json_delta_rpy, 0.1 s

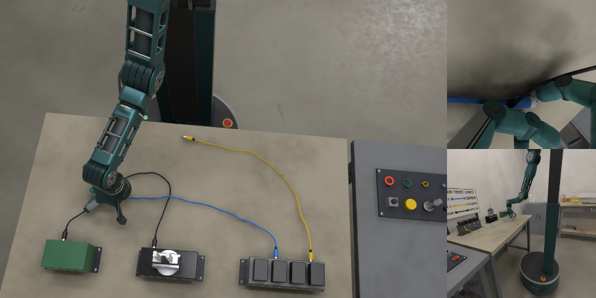R 440 -189 818, -4 -52 -86, -6 -85 52, 37, tips 0 30 106, 22 13 137, -22 13 137. Base. Camera 731 146 2020, -36 2 -93, -6 100 4

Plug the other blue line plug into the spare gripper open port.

{"arm": {"position": {"x": -0.2, "y": 3.5, "z": -0.2}}}
